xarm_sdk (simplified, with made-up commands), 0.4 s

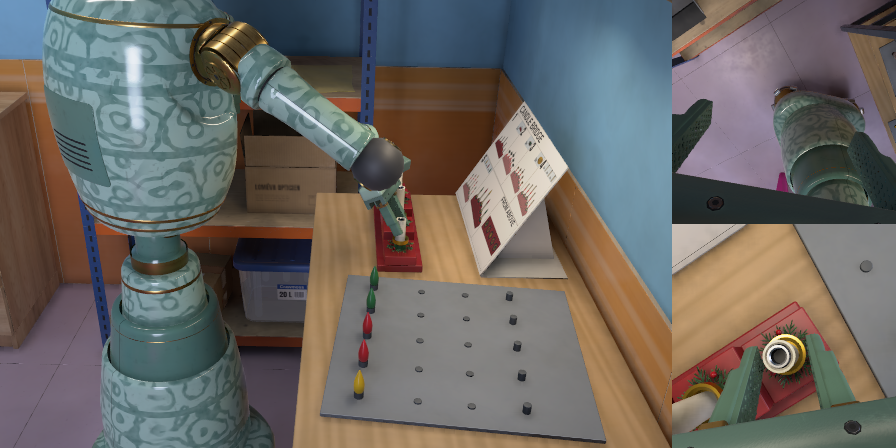R 369 -384 97, 19 -46 -87, -93 -38 0, 36. L 399 262 212, 0 0 -100, 0 -100 0, 110. Base. Camera -768 -1257 849, 65 60 -47, 69 -72 1
right.set_servo_cartesian([369.3, -383.6, 97.2, -180.0, -30.0, -68.0])
right.set_gripper_position(278)
left.set_servo_cartesian([398.8, 261.8, 211.7, -180.0, 0.1, 0.0])
left.set_gripper_position(850)
base.move(0.0, 0.0, 0.0)

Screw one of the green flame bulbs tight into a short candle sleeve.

right.set_servo_cartesian([356.6, -361.7, 135.4, -180.3, -29.2, -67.3])
